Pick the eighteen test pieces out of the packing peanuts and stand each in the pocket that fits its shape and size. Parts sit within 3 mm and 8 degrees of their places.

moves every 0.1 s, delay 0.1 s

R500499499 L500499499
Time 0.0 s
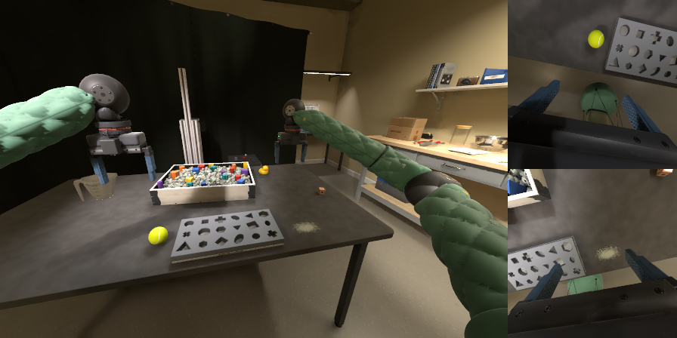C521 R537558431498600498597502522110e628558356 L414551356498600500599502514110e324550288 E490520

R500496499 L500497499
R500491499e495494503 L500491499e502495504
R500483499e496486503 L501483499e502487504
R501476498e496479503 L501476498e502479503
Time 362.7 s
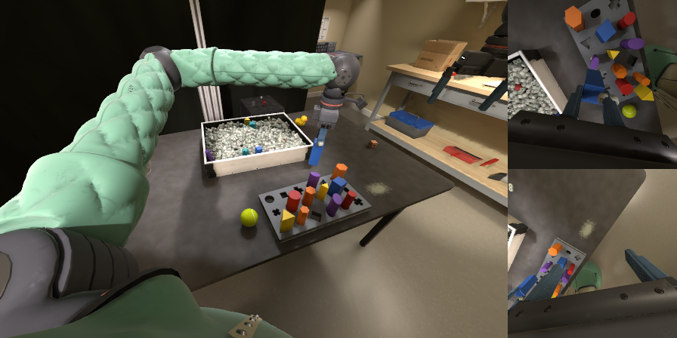C543 R646550375497600499593502463110e678549261 L556586371501600502463502407033e432531388 E524542

L501499444500504500500e519497501
L500504445500504500500e519502502
L499511448499503500500e521506502
L498525458499503500500e520515503
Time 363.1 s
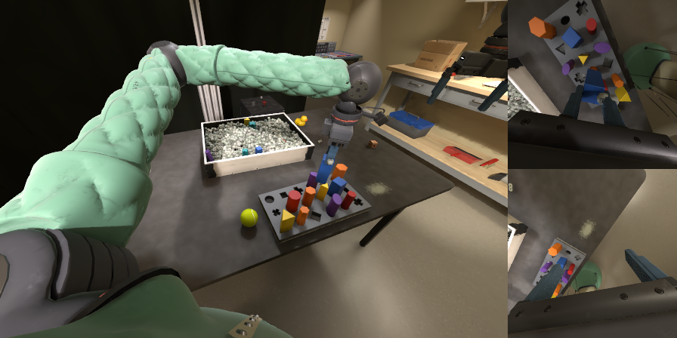C543 R646551375497600499593503463110e678549261 L556586348501600502457502410033e438528388 E524542

L498538471e517523504
L498544484e510528505
L499543493e506529505
L498538499e505526503
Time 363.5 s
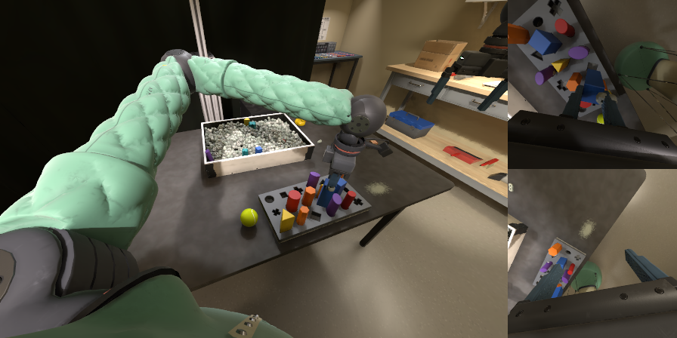C543 R646551375497600499593502463110e678549262 L556600335501600502455502411033e445534389 E524542

L498530500
L498522500
L499516499500501500500
hold
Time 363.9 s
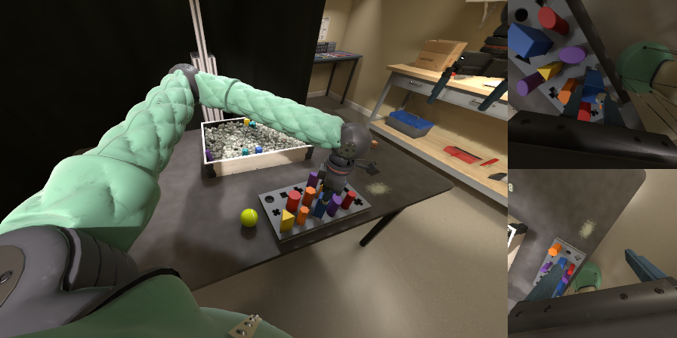C543 R646551375497600499593502463110e678549261 L556614335501600501455501411033e446542390 E524542

L499502500
hold
hold
L499498499
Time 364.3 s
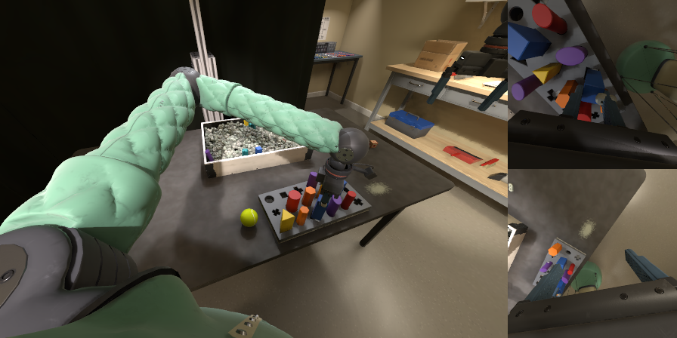C543 R646551375497600499593502463110e678549261 L556617335501600501454501411033e446544391 E524542

hold
L499498499
hold
hold
hold
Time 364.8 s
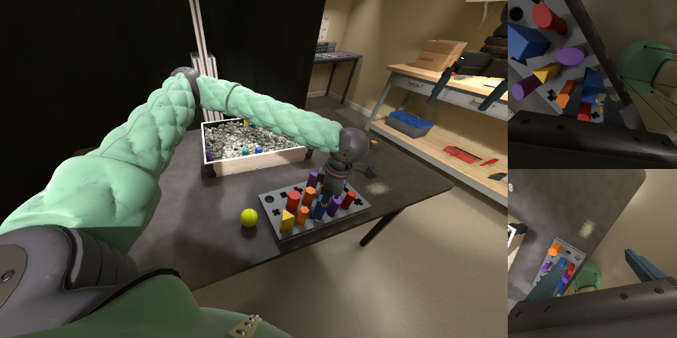C543 R646551375497600499593502463110e678549261 L556617335501600501454501411033e446544391 E524542

hold
hold
hold
hold
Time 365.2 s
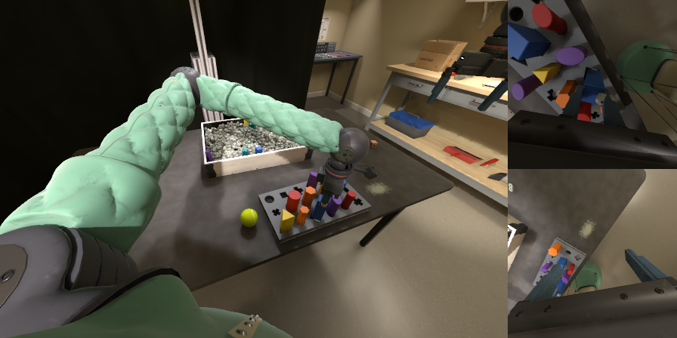C543 R646551375497600499593502463110e678549261 L556617335501600501454501411033e446544391 E524542

hold
hold
hold
hold
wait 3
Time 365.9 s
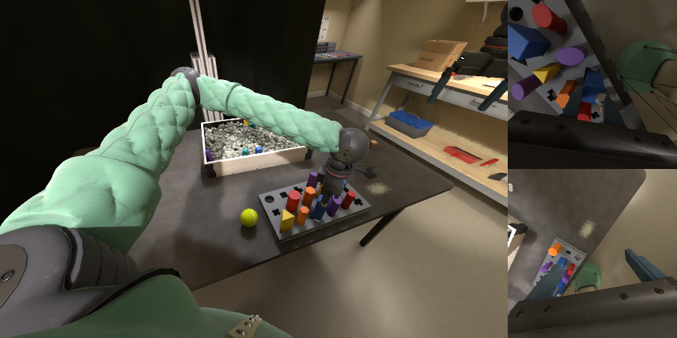C543 R646551375497600499593502463110e678549261 L556617335501600501454501411033e446544391 E524542

hold
hold
hold
hold
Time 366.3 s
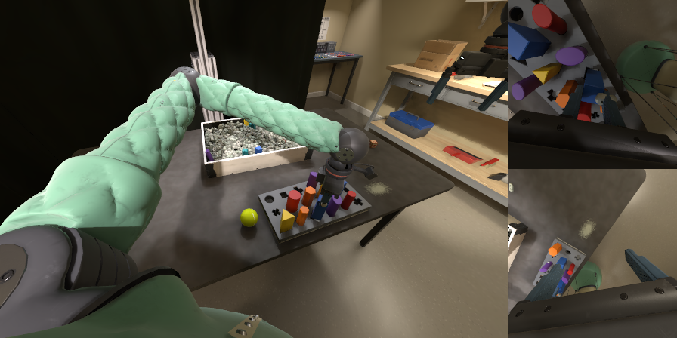C543 R646551375497600499593502463110e678549261 L556617335501600501454501411033e446544391 E524542

hold
hold
hold
L499500502500499499500
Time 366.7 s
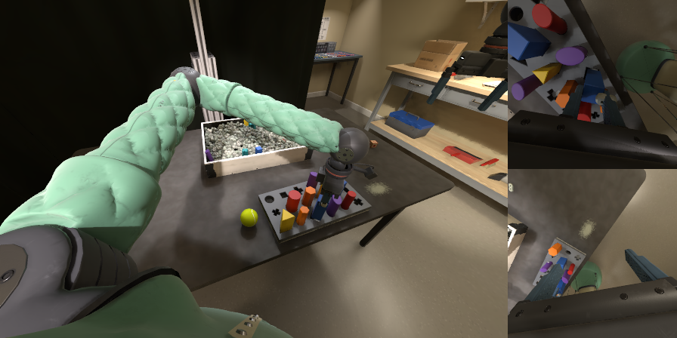C543 R646551375497600499593502463110e678549261 L556617335501600501454501411033e446544391 E524542

L499501504
L499503503
L499504501
L499504500
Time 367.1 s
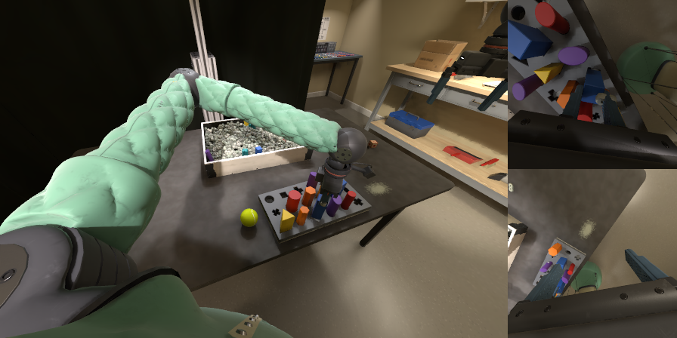C543 R646551375497600499593502463110e678549261 L556618336501600501455502411033e445545391 E524542

L499504500
L499504499
L499504500
L499505500
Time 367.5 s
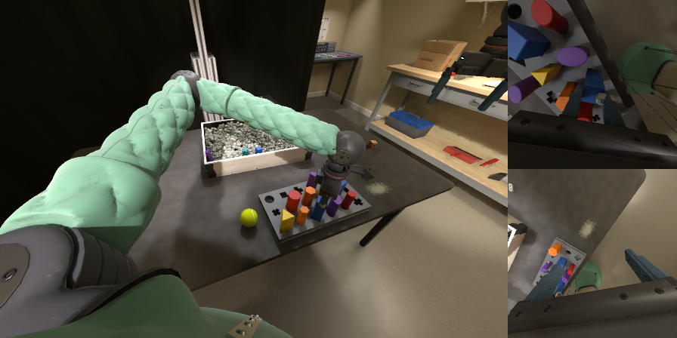C543 R646551375497600499593502463110e678549261 L556620336501600501455501411033e445546391 E524542

L499505500
L499505500501500499500
L499504500
L499503500
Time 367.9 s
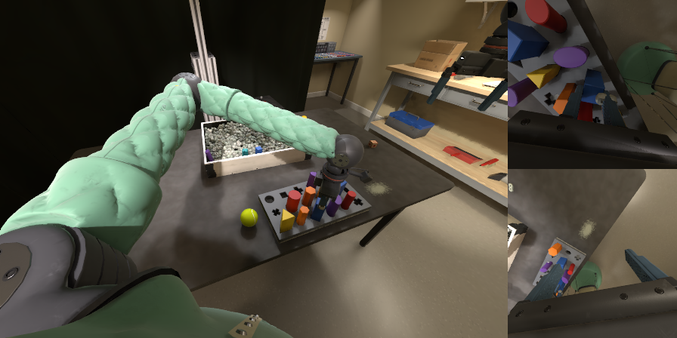C543 R646551375497600499593502463110e678549261 L556622336501600501455501411033e445548391 E524542

L499503500
L499502501
L499501501501500499515
L500499501501500499508
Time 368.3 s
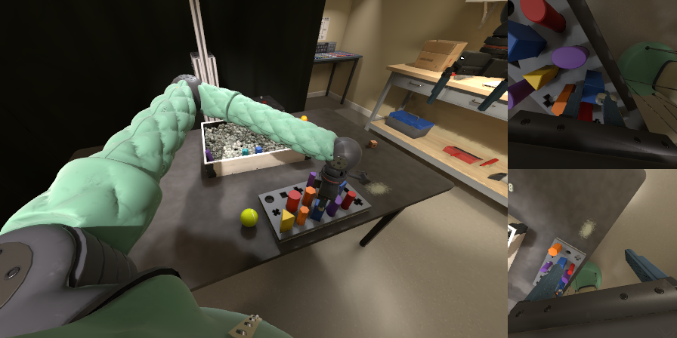C543 R646551375497600499593502463110e678549261 L556624336501600500455501411033e445549391 E524542

hold
hold
hold
hold
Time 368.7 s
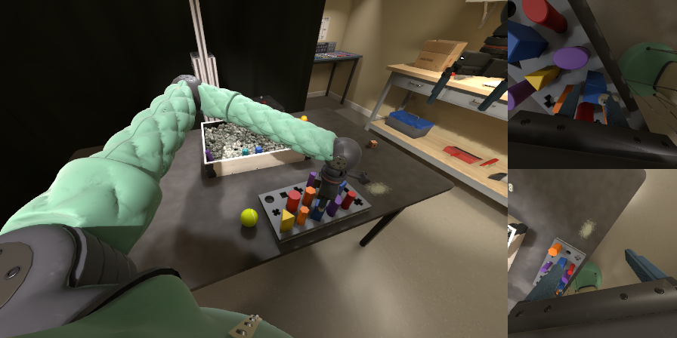C543 R646551375497600499593502463110e678549261 L556624337502600501455502411041e445549391 E524542

hold
L498499499
hold
hold
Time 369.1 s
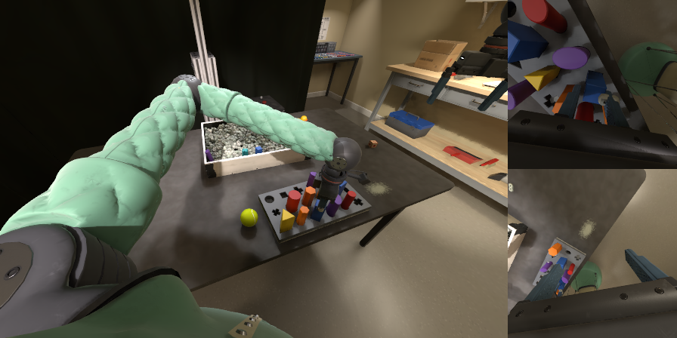C543 R646551375497600499593502463110e678549261 L556624337502600501455502411041e445549391 E524542

hold
hold
hold
hold
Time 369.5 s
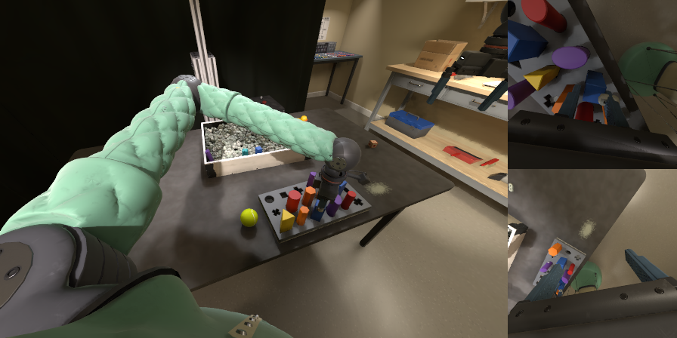C543 R646551375497600499593502463110e678549261 L556625337502600501455502411041e445549391 E524542

hold
hold
hold
hold
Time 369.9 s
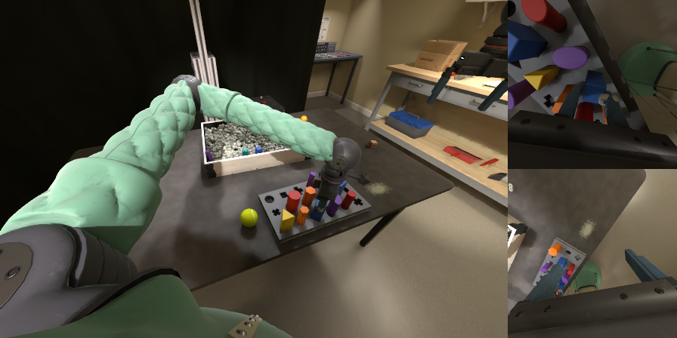C543 R646551375497600499593502463110e678549261 L556625337502600501455502411041e445549391 E524542

hold
hold
hold
hold
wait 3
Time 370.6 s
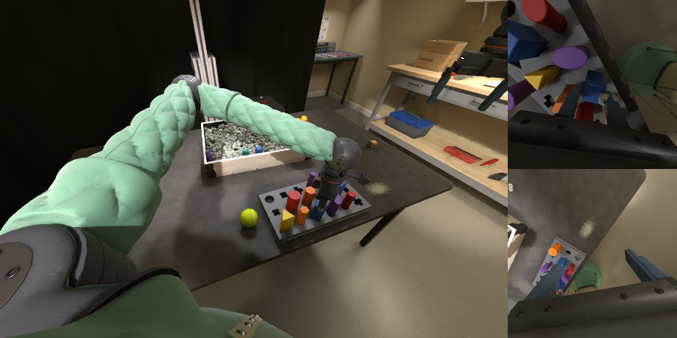C543 R646551375497600499593502463110e678549261 L556625337502600501455502411041e445549391 E524542

hold
hold
hold
L499490499e503495499
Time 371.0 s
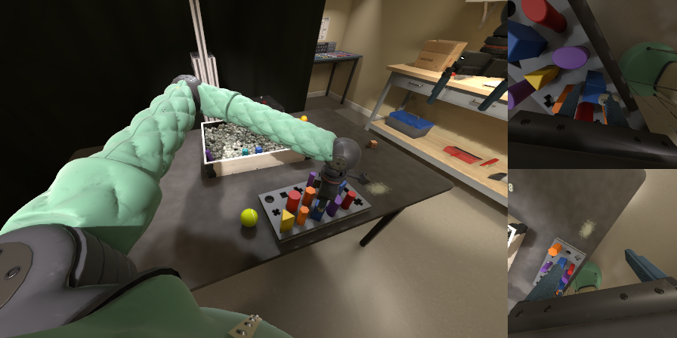C543 R646551375497600499593502463110e678549261 L556625337502600501455502411041e445549391 E524542

L498479501500500500505
L492469509
L484467519500501500500
L472475530500503500500
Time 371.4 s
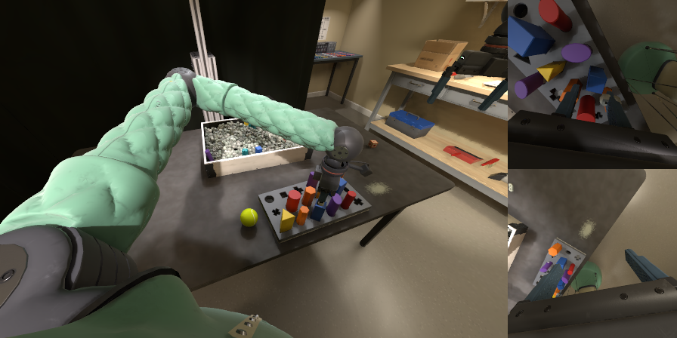C543 R646550375497600499593503463110e678549261 L554615339502600501454502411046e442544391 E524542

L464488537500504500500e453498495
L461497542500506500500e448503494
L461499542500509501503e452504492
L461501542500510501500e452507491
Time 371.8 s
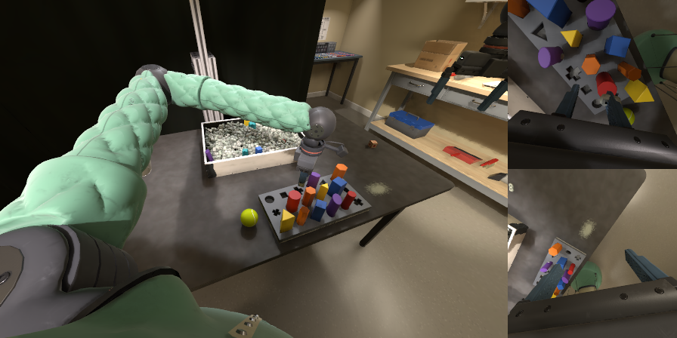C543 R646551375497600499593502463110e678550261 L540612355502600501448502415046e423542388 E524542

L460501543500510500500e453507488
L459500544501510500494
L459502544501510500500
L461501544501510501500
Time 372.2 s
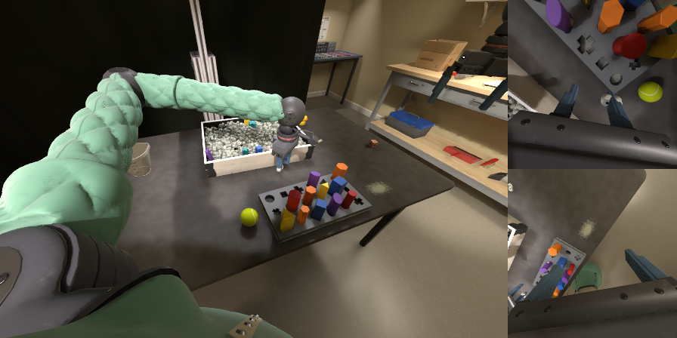C543 R647550375497600499593502463110e678549261 L524611374502600501436502423044e402542383 E524542

L462503542500510501500e469505488
L462503542500510500500e470504487
L462502542501510500500e472505487
L463502541501509500500e478508489
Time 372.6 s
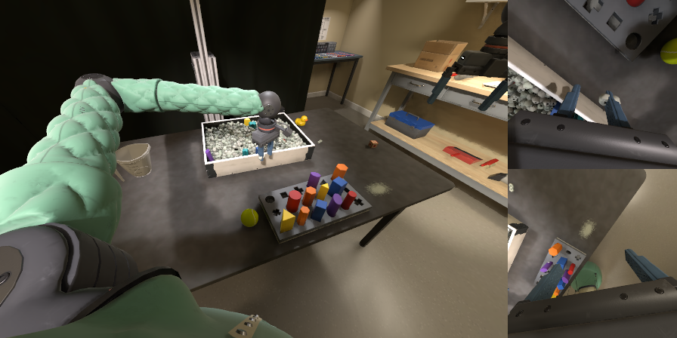C543 R647550375497600499593502463110e679549261 L509613392502600500425502434043e386545377 E524542

L464501542501508501500e483505491
L464501542500505501500e483503491
L466501539500503500500e488506493
L473499532e491505495
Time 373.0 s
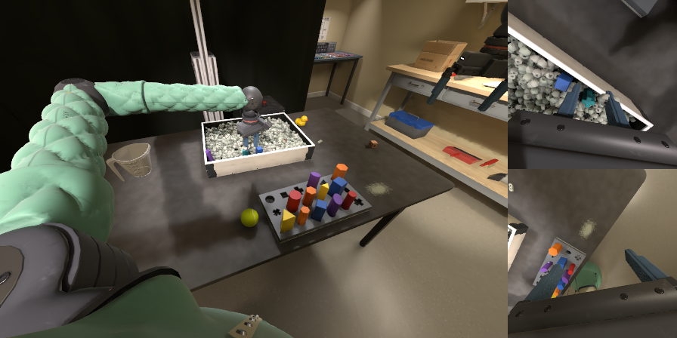C543 R647550375497600499593502463110e679549261 L494615410501600500419501441043e376547372 E524542

L483500520501501500500e498503499
L492500509
hold
hold
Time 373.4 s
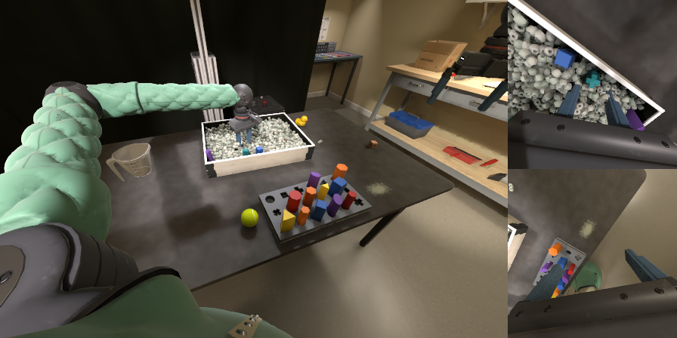C543 R647551375497600499593502463110e679549261 L487616418502600500418502442043e372548369 E524542

hold
hold
L501498499
L502497498
